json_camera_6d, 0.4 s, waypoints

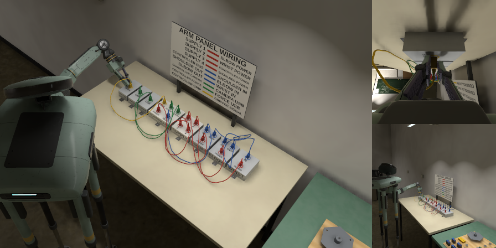R -338 -245 2219, 55 81 18, 63 -55 54, 15. Base. Camera 1586, 6 -67 -74
{"arm": {"position": [-0.338, -0.245, 2.219], "rotation": [-0.539, 0.185, 0.822, 0.634, -0.553, 0.540], "gripper": 0.015}, "base": [0.000, 0.000, 0.000]}

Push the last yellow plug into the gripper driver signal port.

{"arm": {"position": [-0.338, -0.243, 2.221], "rotation": [-0.537, 0.187, 0.823, 0.635, -0.552, 0.540], "gripper": 0.028}, "base": [0.000, -0.001, 0.000]}
